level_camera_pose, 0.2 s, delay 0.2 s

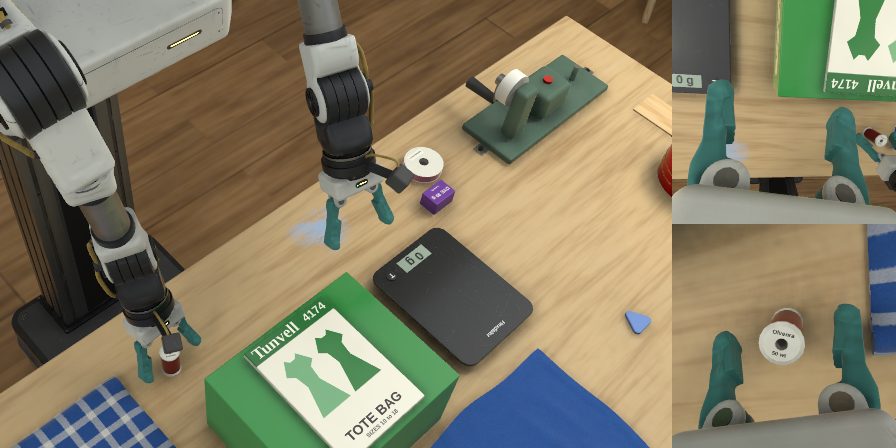R -137 1112 594, 25 94 -23, -69 0 -73, 72. L 117 903 687, 23 91 -36, -83 0 -55, 72. Camera 1149, 8 79 61, 100 -9 0
R466778398525594477431500427072 L529726422523591464417500445072

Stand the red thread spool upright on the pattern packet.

L532720441526591467422499437072
